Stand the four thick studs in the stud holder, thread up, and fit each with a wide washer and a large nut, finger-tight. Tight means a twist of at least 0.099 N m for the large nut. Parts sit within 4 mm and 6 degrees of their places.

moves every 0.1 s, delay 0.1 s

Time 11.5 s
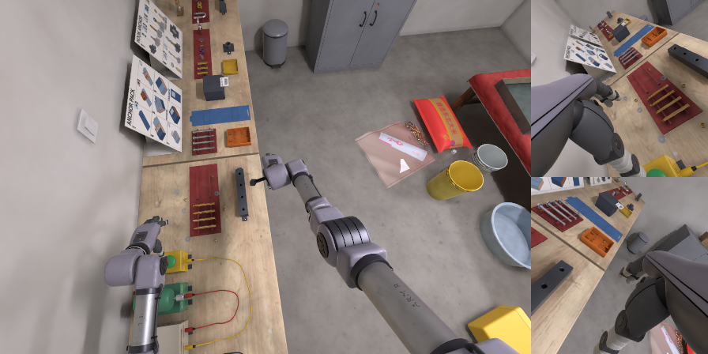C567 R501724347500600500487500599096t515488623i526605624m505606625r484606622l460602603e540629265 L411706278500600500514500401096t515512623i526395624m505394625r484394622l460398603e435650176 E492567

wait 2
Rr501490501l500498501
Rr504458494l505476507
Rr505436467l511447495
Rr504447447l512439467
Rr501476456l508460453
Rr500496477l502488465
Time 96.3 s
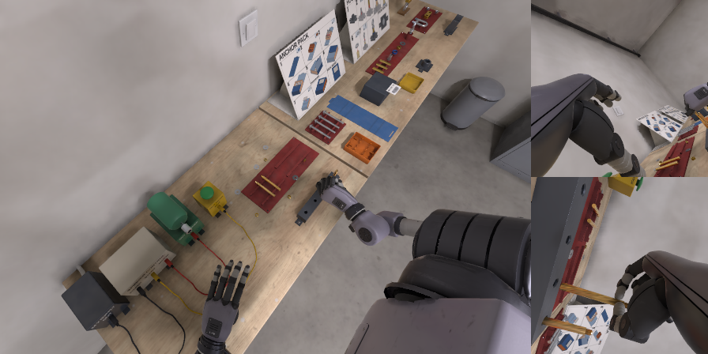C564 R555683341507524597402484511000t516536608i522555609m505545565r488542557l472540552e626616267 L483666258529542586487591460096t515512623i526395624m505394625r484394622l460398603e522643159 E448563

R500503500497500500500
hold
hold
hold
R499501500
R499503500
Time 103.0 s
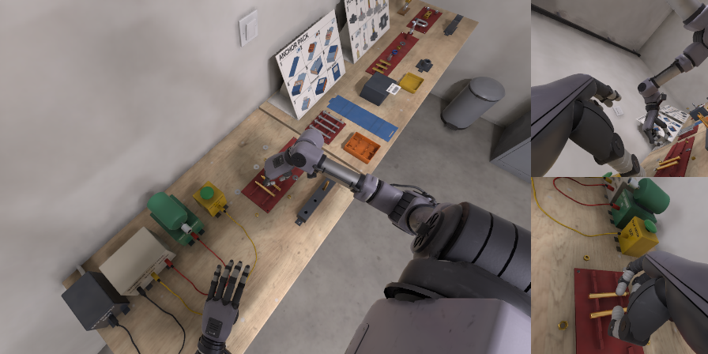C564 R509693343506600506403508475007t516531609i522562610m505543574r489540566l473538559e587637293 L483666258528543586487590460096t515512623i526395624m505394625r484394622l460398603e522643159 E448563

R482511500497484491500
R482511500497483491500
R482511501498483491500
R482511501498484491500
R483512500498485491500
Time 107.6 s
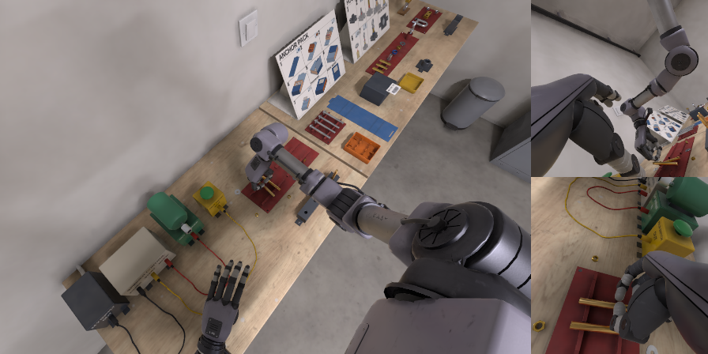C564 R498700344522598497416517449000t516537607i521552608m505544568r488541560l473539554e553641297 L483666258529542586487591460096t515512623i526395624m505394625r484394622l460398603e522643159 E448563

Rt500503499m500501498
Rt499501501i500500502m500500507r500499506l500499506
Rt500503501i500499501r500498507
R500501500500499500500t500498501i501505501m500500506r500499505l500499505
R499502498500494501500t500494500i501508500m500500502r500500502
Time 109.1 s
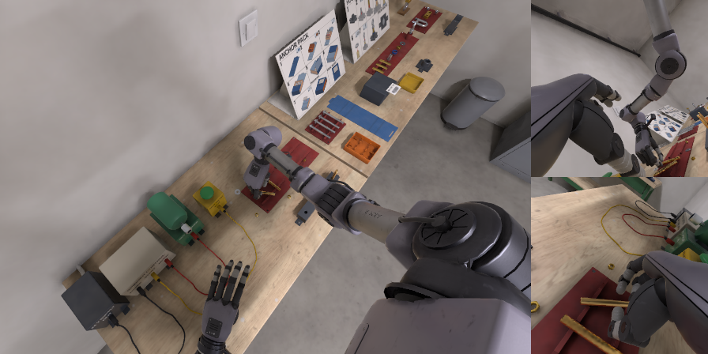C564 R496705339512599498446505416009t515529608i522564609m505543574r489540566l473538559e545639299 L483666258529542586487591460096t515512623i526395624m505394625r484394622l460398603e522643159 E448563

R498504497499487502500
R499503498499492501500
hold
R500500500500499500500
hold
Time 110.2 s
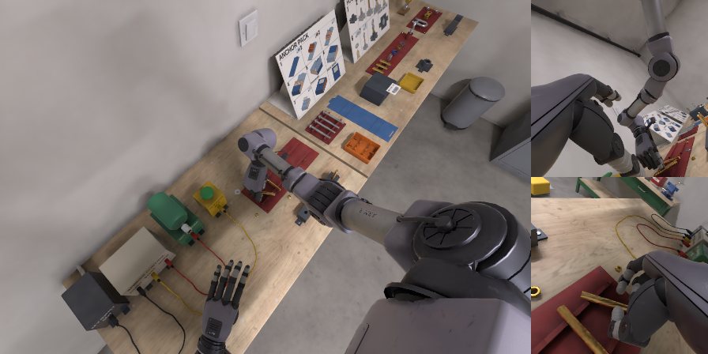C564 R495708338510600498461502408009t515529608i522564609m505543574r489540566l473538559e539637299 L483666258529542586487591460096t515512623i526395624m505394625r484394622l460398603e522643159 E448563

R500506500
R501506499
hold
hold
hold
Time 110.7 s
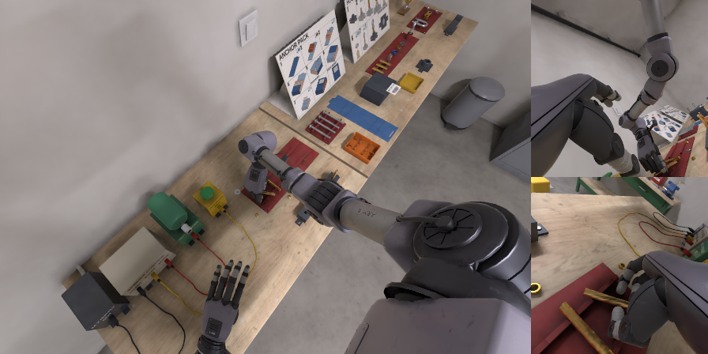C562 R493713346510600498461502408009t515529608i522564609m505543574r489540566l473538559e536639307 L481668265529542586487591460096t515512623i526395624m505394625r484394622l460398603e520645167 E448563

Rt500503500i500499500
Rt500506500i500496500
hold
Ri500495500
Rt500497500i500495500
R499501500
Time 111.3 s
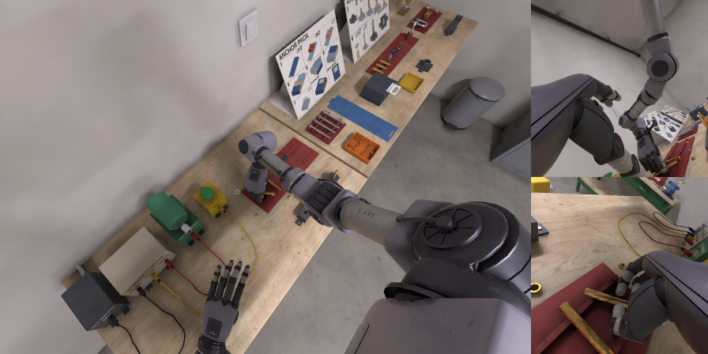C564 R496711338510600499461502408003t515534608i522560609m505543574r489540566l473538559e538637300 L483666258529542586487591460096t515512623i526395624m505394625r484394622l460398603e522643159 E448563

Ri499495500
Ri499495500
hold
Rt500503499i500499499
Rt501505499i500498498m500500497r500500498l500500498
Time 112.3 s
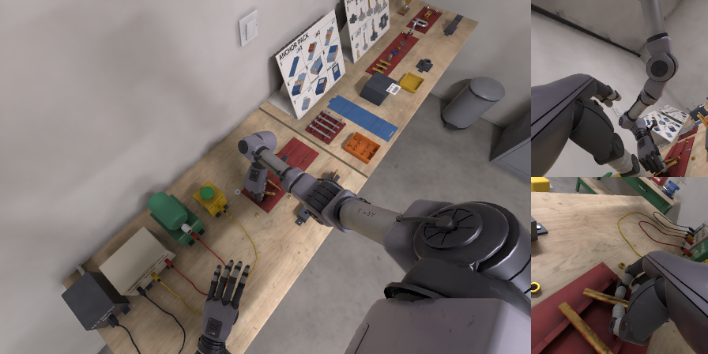C562 R493713346509600499461502408000t516533608i521554609m505544571r489540563l473538557e535639307 L481668265529542586487591460096t515512623i526395624m505394625r484394622l460398603e520645167 E448563

Rr500501498
R500499500i500497499
R500498500
R501496500m500500499l500500499
R500494500t501503499i500496498
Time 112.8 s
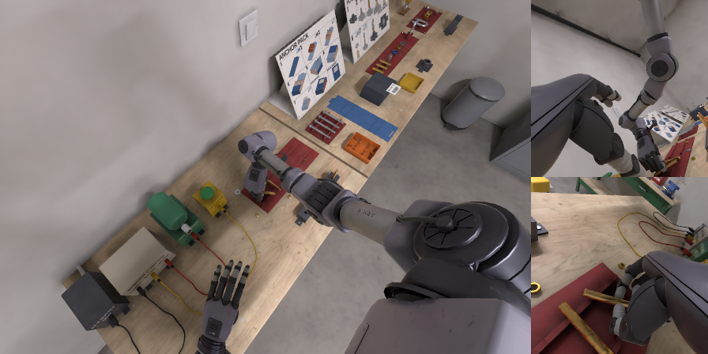C562 R493713346509600499461502408000t515534608i521554610m505544568r488541560l473538555e535639307 L481668265529542586487591460096t515512623i526395624m505394625r484394622l460398603e520645167 E448563

R499492500t501504499
R499491500r500500499
R500492500l500501500
hold
Rm500501499l500501499
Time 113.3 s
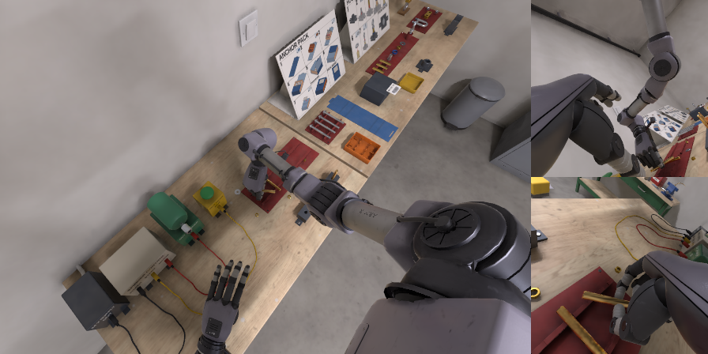C562 R493709346509600499461502408000t515534608i521554609m505544567r488541559l473539554e537640307 L481668265529542586487591460096t515512623i526395624m505394625r484394622l460398603e520645167 E448563

R500500500
hold
R501499500500501500500r500501499
R502499500502503500500
R504498499503506500500
R505498499504507501500
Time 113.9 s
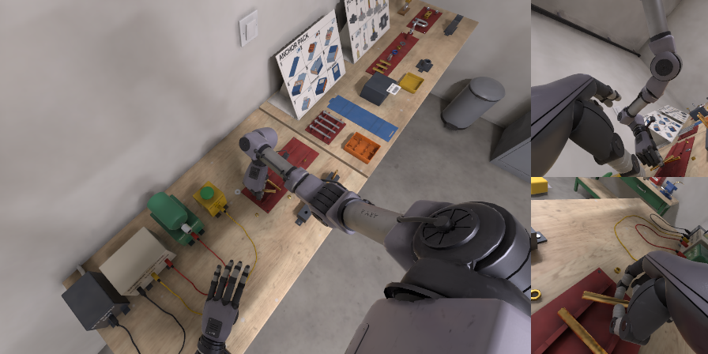C562 R493708346509600500459504409000t515534608i521554609m505545566r488542558l472540553e539640306 L481668265529542586487591460096t515512623i526395624m505394625r484394622l460398603e520645167 E448563

R505498499505507501500
R506497498506510501500
R508495498507512502500
R510495498508513502500
R509496498508514502500
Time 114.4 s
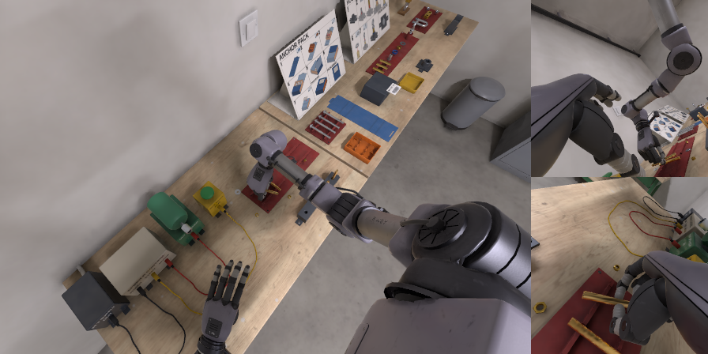C562 R497706345508599509443512418000t515534608i521554609m505545566r488542558l472540553e552645301 L481668265529542586487591460096t515512623i526395624m505394625r484394622l460398603e520645167 E448563

R509496498508514502500
R509495497508514502500
R509495497509514502500
R509496498509514501500
R508496498508513501500
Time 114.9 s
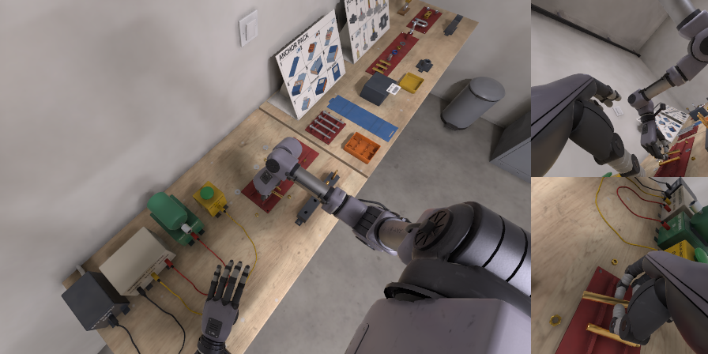C564 R504702337509597522424521439000t515534608i521554609m505545566r488542558l472540553e570645285 L483666258529542586487591460096t515512623i526395624m505394625r484394622l460398603e522643159 E448563

R508496498508513502500
R509496498509514502500
R509496498509514502500
R508495498508514502500
R507495498508514501500
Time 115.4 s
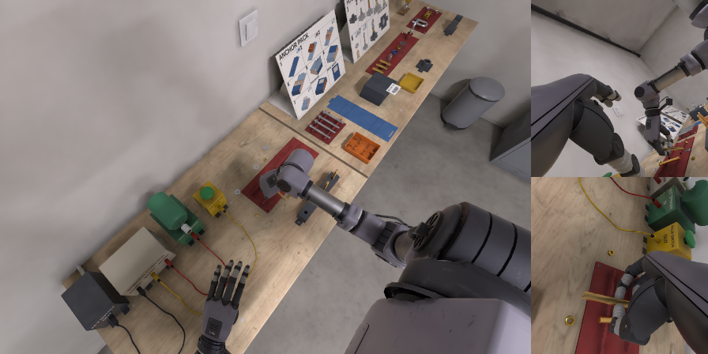C564 R509699336514593534410526465000t515534608i521554609m505545566r488542558l472540553e580646275 L483666258529542586487591460096t515512623i526395624m505394625r484394622l460398603e522643159 E448563

R507496498509513501500
R508496497509513502500
R508496498509514501500
R507495499509514501500
R507496498508513501500
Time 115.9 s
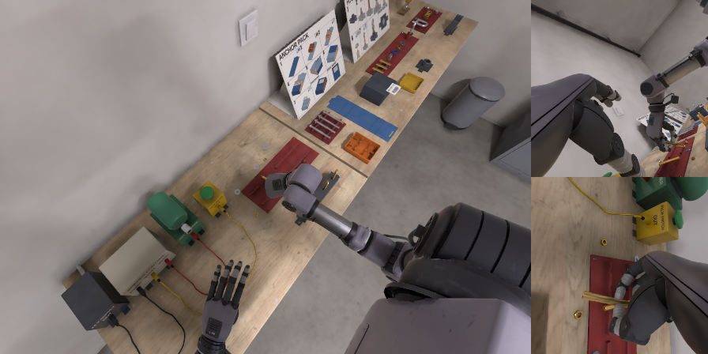C562 R511698343522587544404527494000t515534608i521554609m505545566r488542558l472540553e580649270 L481668265529542586487591460096t515512623i526395624m505394625r484394622l460398603e520645167 E448563

R508496497509514501500
R508496497509514501500
R507496498509513502500
R508496499509513501500
R508496499508514501500
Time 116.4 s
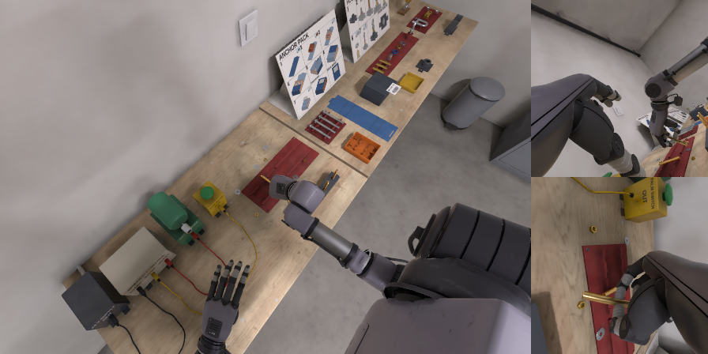C562 R516696342531581550405522523000t515534608i521554609m505545566r488542558l472540553e579649257 L481668265529543586487591460096t515512623i526395624m505394625r484394622l460398603e520645167 E448563

R508495499508514501500
R508495499509514501500
R508496498509514501500
R508496498509514501500
R508496499509513501500
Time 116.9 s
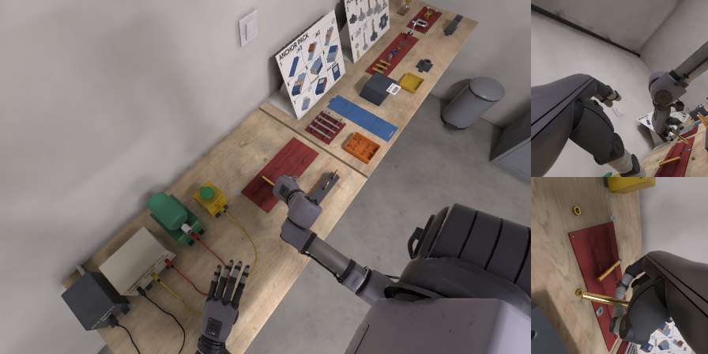C564 R523691334544574552415515551000t515534608i521554609m505545566r488542558l472540553e578647240 L483666258529542586487591460096t515512623i526395624m505394625r484394622l460398603e522643159 E448563

R508496499508513501500
R508495499508514502500
R507496499509514502500
R507496499509514501500
R508497499509512501500
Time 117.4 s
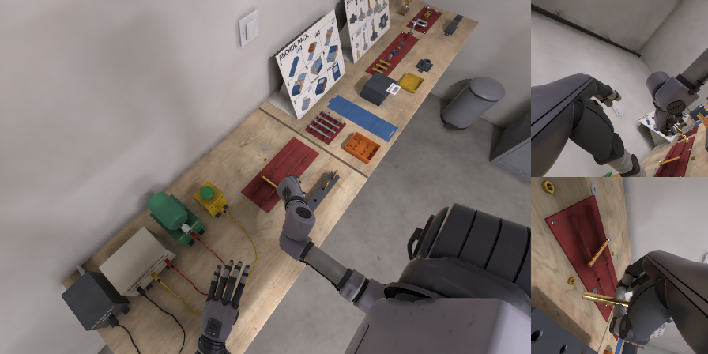C562 R525690341555567551431502572000t515534608i521554609m505545566r488542558l472540553e573649244 L481668265529542586487591460096t515512623i526395624m505394625r484394622l460398603e520645167 E448563

R508498499509503501500
R509500498510494499500
R511501497510489498500
R511501497510488499500t502505498m500500499
R511501497510489500500
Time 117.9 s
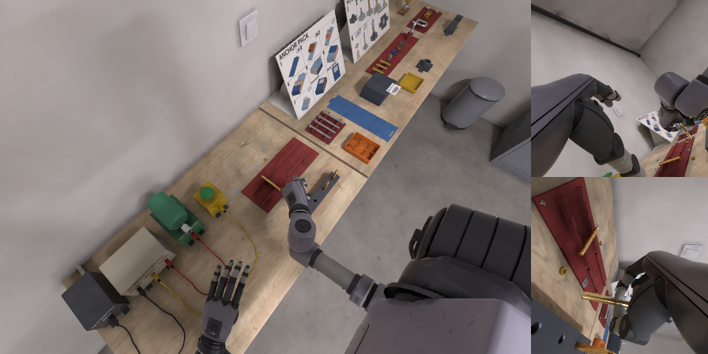C562 R530689340555557561431489572000t515534608i521553609m505545566r488542558l472540553e580647242 L481668265529542586487591460096t515512623i526395624m505394625r484394622l460398603e520645167 E448563

R510501497510489499500
R510501497510488499500
R511501498510488500500
R511502498510488499500
R511502498510489499500
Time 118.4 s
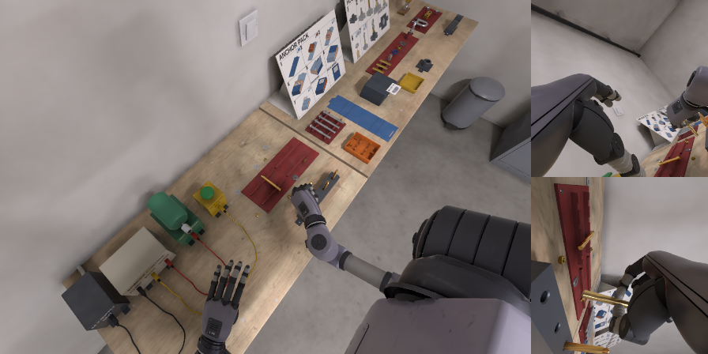C562 R535689339540543581418477552000t516534608i521554609m505545565r488542558l472540553e597640246 L481668265529542586487591460096t515512623i526395624m505394625r484394622l460398603e520645167 E448563

R510502498510489500500
R510502498510489500500
R511502499511488499500
R511502499510488499500
R510501499510488499500
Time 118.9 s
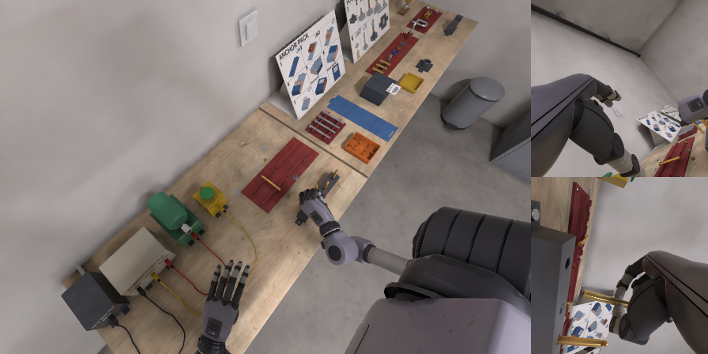C564 R542688331521524595408471528000t516534608i521554609m505545565r488542558l472540553e611632248 L483666258529542586487591460096t515512623i526395624m505394625r484394622l460398603e522643159 E448563

R510502498509489499500
R506504499505494500500
R502506500502498500500
hold
hold
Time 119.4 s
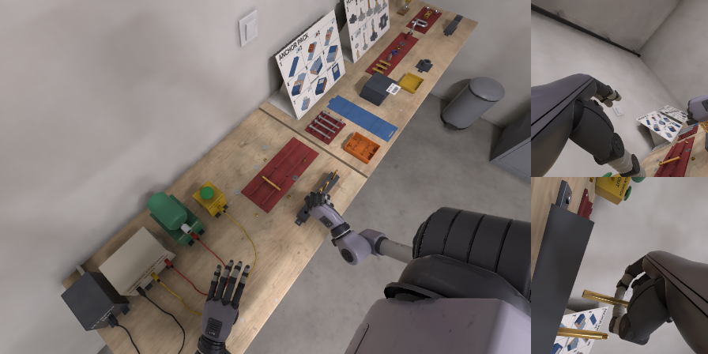C564 R546689330506512599405469510000t516534608i521554609m505545565r488542558l472540553e614630254 L483666258529542586487591460096t515512623i526395624m505394625r484394622l460398603e522643159 E448563

hold
R500502500500501499500
R500504500501501498500
R500504500501500498500
R500504500501500498500
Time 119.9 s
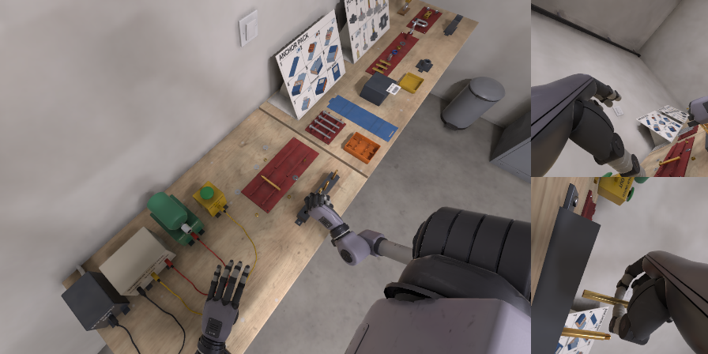C564 R546690330507511599405471510000t516534608i521554609m505545565r488542558l472540553e613631253 L483666258529543586487591460096t515512623i526395624m505394625r484394622l460398603e522643159 E448563

R500502500501500499500
Rt500504498i500497499
R500500500
hold
hold
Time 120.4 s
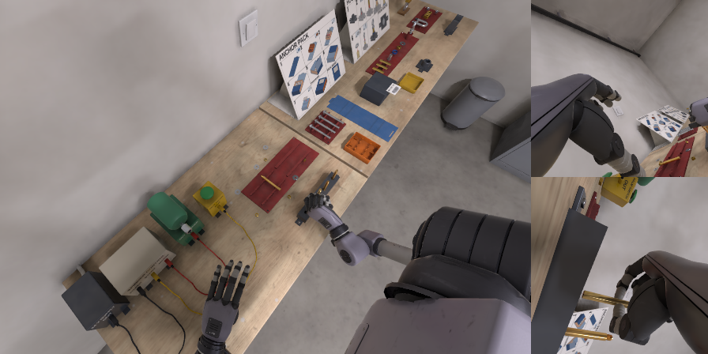C562 R543693338507509599404472510000t515534608i521554610m505545565r488542558l472540553e610633261 L481668265529542586487591460096t515512623i526395624m505394625r484394622l460398603e520645167 E448563

R500502500
R500503500
R500503500
R500504499500499500500
R501506499500497500500
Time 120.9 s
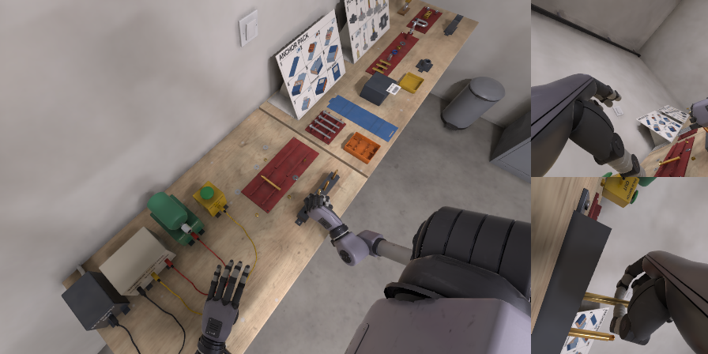C562 R543694338507509599404472510000t515534608i521554610m505545565r488542558l472540553e609634261 L481668265529542586487591460096t515512623i526395624m505394625r484394622l460398603e520645167 E448563

R501507499500495500500
R501506500500493500500
R501506501500493500500
R501506501499493500500
R500506500499493500500
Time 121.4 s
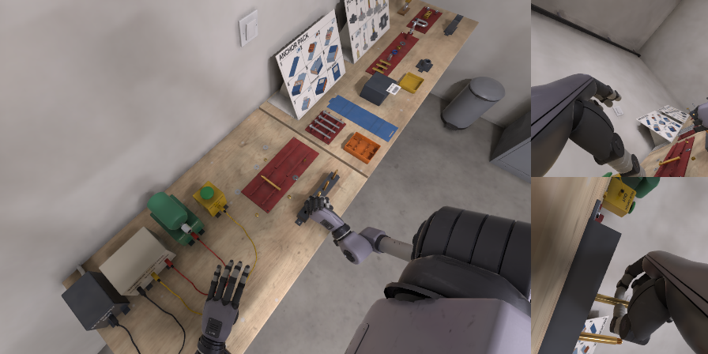C562 R543697338498509600404472500000t515535608i521554610m505545565r488542558l472540553e609634264 L481668265529542586487591460096t515512623i526395624m505394625r484394622l460398603e520645167 E448563

R501507501500493500500
R501506501500494500500
R501504500500496500500
R500501500
hold
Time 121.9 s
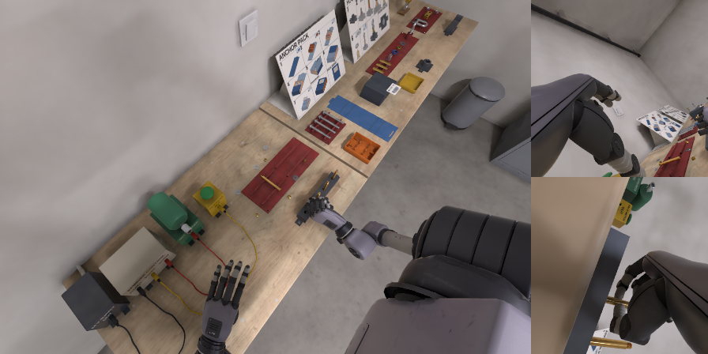C564 R545698330487509599405472490000t515535608i521554610m505545565r488542558l472540553e612631260 L483666258529542586487591460096t515512623i526395624m505394625r484394622l460398603e522643159 E448563

hold
Rt501503499
Rt500501500i500499500
Rt500499500i500501500
hold
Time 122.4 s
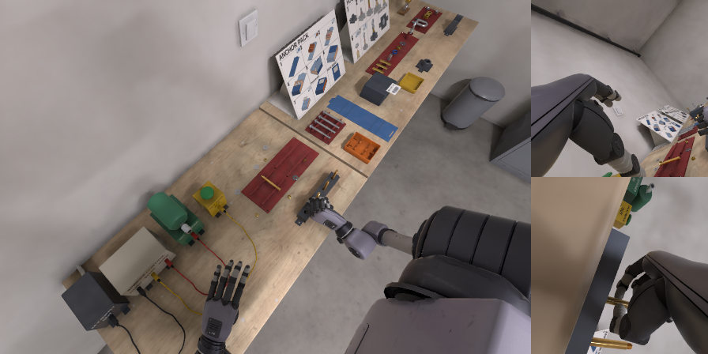C562 R543700338486510599405472489000t515534608i521554610m505545565r488542558l472540553e609633268 L481668265529542586487591460096t515512623i526395624m505394625r484394622l460398603e520645167 E448563

Rt500499500i500501500
Rt500499500i500501500
Rt500497500i500503500
Rt500494500i501508499m500499503r500499502l500499502
Rm500499505r500499505l500499504
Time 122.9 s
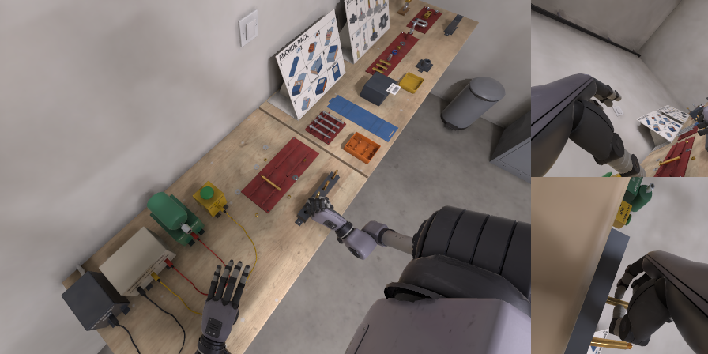C562 R543700338486510599405472490003t515532608i522556610m505545565r488542558l472540553e610633268 L481668265529542586487591460096t515512623i526395624m505394625r484394622l460398603e520645167 E448563

Rt500498500m500499507r500498506l500499504
Rm500500506r500499505l500499504
Rr500499503l500499503
R500500499r500500502
R501498493m500500501
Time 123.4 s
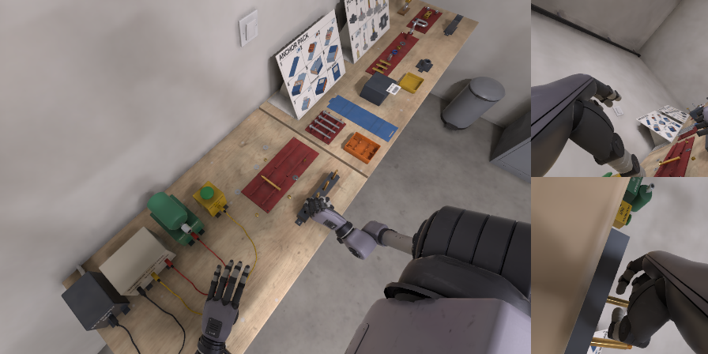C564 R545698330486510599405472490010t515529608i522563610m505543573r489540565l473538558e612631261 L483666258529542586487591460096t515512623i526395624m505394625r484394622l460398603e522643159 E448563

R502496487t500501500r500500501
R503491481
R503487479
R502491487
R501497496
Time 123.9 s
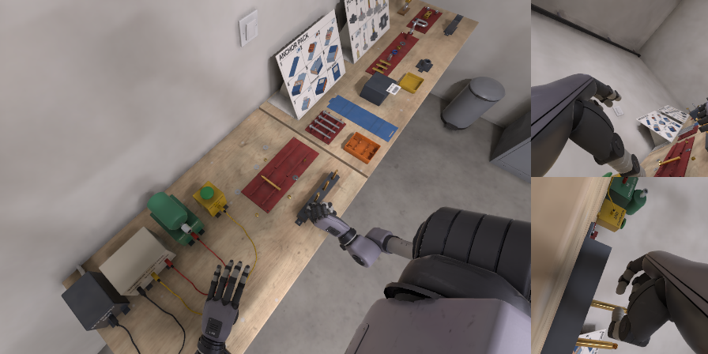C562 R544697330486510599405472490009t515529608i522563610m505543574r489540566l473538559e613630263 L481668265529542586487591460096t515512623i526395624m505394625r484394622l460398603e520645167 E448563

hold
hold
R497496500495505499500
R494491501490511499500
R492489500488513499500
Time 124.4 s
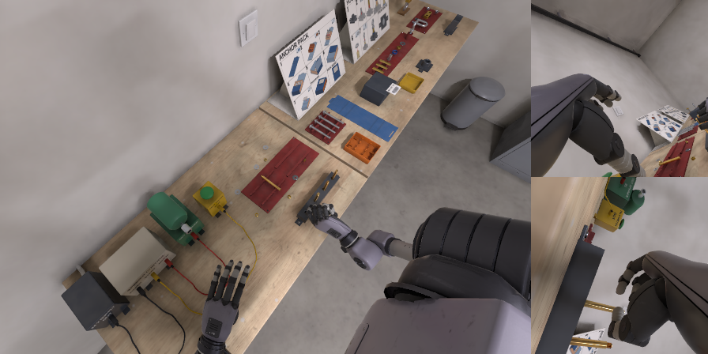C564 R546693322489512599404472493009t515529608i522563610m505543574r489540566l473538559e617627254 L483666258529542586487591460096t515512623i526395624m505394625r484394622l460398603e522643159 E448563

R492489500488512499500
R493489500489512499500
R493489501489512499500
R493490500488512499500
R493490501488512499500
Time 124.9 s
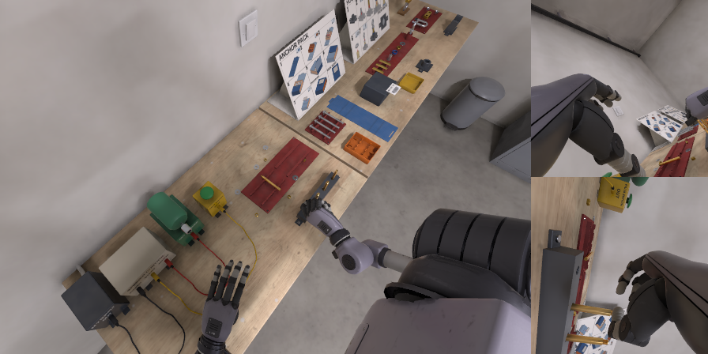C564 R543688322513534593405476522009t515530608i522563610m505543574r489540566l473538559e617626244 L483666258529542586487591460096t515512623i526395624m505394625r484394622l460398603e522643159 E448563

R493489501488512499500
R493489501489512499500
R493489501489513498500
R493490502489513498500
R493490502488512499500
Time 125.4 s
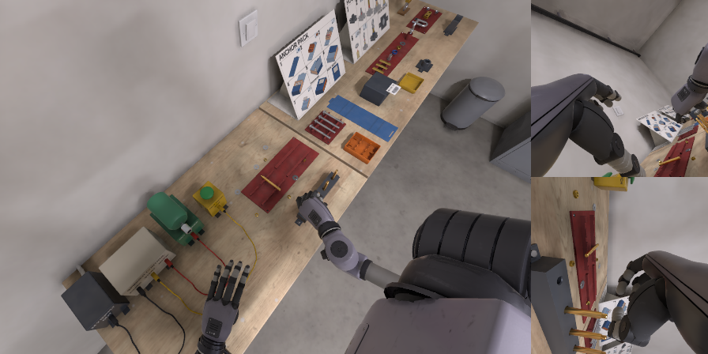C564 R540683322534554577413486548009t515530608i522563610m505543574r489540566l473538559e607631231 L483666258529542586487591460096t515512623i526395624m505394625r484394622l460398603e522643159 E448563

R493491503488511499500
R490499505488502498500
R487507509488492498500
R488509512488487499500
R488509513488487499500
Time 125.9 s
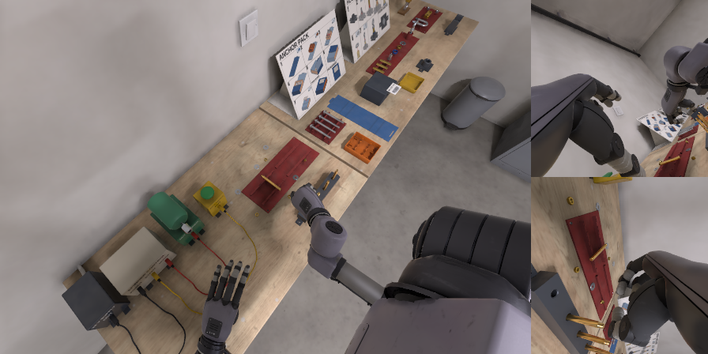C562 R533685332540568561416500555009t515530608i522563610m505543574r489540566l473538559e590640234 L481668265528543586487591460096t515512623i526395624m505394625r484394622l460398603e520645167 E448563

R486509512487486500500
R486509512487486500500
R487510512487487499500
R487510512487487500500
R486510512487486500500
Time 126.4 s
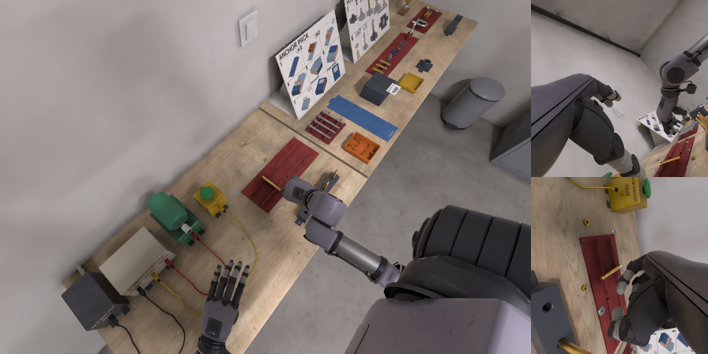C564 R528688331527581552405512530009t515530608i522563610m505543574r489540566l473538559e596641245 L483666258529542586487591460096t515512623i526395624m505394625r484394622l460398603e522643159 E448563

R488510512487486500500
R487510511487487500500
R487510511487487500500
R487510511487487500500
R487511512487487500500
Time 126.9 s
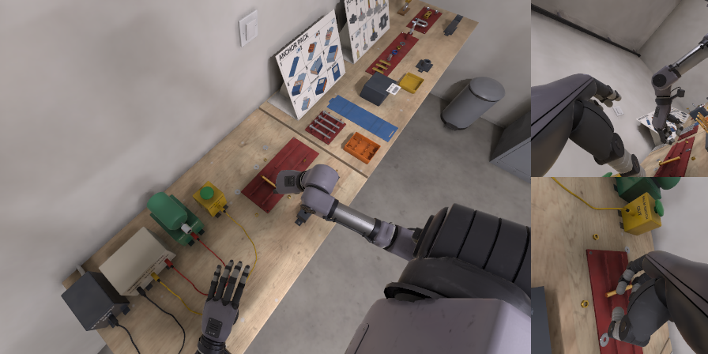C564 R520694337516592537401516502009t515530608i522563610m505543574r489540566l473538559e597640269 L483666258528542586487591460096t515512623i526395624m505394625r484394622l460398603e522643159 E448563

R487511513487487500500
R486511512487487500500
R486510512487487500500
R485510513487486500500
R485510513487486500500
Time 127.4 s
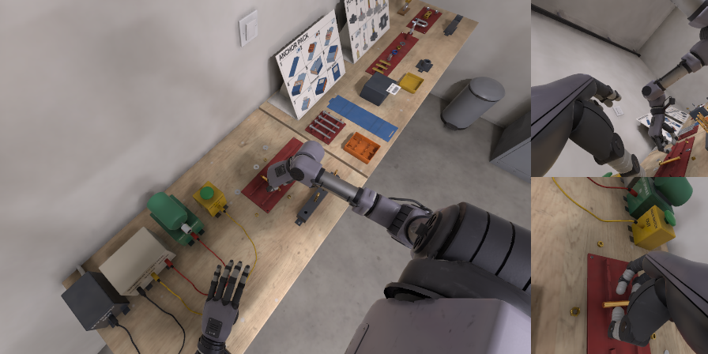C564 R513701342509598517405514473009t515530608i522563610m505543574r489540566l473538559e587640287 L483666258528543586487591460096t515512623i526395624m505394625r484394622l460398603e522643159 E448563

R485510513487487500500
R485510513487487499500
R486509511488488499500
R491505506493492500500
hold
